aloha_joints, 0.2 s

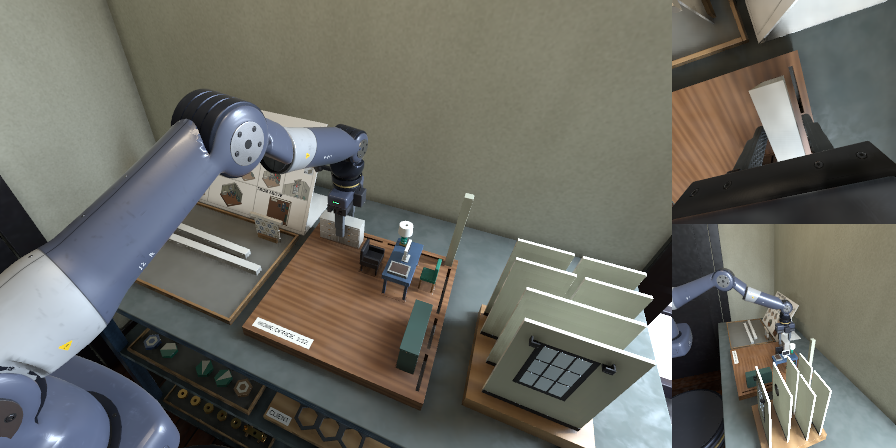R joints 13 76 34 0 70 -101, 697 -147 82, 0 0 -100, 100 -3 0, 52. Torso joints 537. Base. Camera 56 -373 660, 71 28 -65, 37 -93 1
[0.228, 1.327, 0.594, 0.000, 1.217, -1.765, 0.47, 0.537, 0.000, 0.000, 0.000]

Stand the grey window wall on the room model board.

[0.228, 1.287, 0.598, 0.000, 1.253, -1.765, 0.41, 0.537, 0.000, 0.000, 0.000]
